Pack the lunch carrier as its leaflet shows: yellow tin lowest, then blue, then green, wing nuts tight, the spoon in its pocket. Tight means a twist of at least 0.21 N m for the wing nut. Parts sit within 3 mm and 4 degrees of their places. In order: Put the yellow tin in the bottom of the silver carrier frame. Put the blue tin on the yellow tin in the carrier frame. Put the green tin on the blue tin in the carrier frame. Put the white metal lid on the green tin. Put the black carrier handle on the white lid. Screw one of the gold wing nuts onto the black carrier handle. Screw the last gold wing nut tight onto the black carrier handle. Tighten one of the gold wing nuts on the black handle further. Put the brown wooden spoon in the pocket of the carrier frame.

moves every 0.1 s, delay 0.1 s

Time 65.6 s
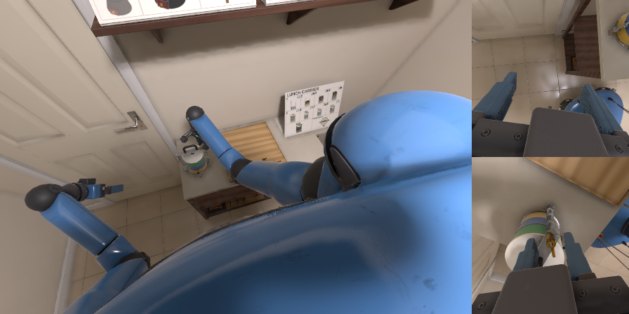C560 R458687372500600500591500458040e508636311 L367668306499590543600500502094e424648235

R500500500500449500500
R500500500500449500500
R500499500500448500500
R500499500500448500500
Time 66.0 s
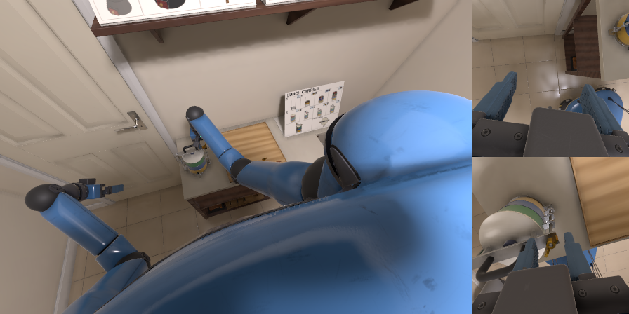C560 R458687372500600500594500534040e508636311 L367668306499590543600500502094e424648235

R500499500500449500500
R500500499500452500500
R500500499500470500500
hold
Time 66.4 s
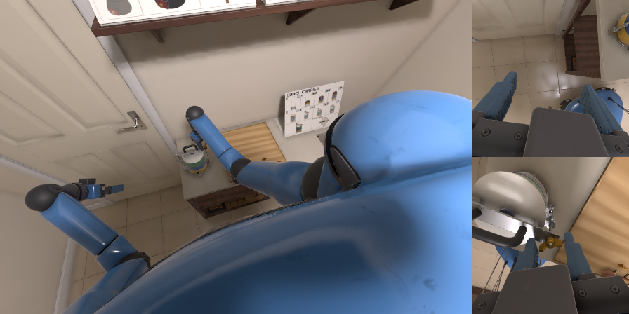C560 R457687372500600500555500584040e508636311 L367668306499590543600500502094e424648235

R500500500500499500500
R500500500500500500489
hold
hold
hold
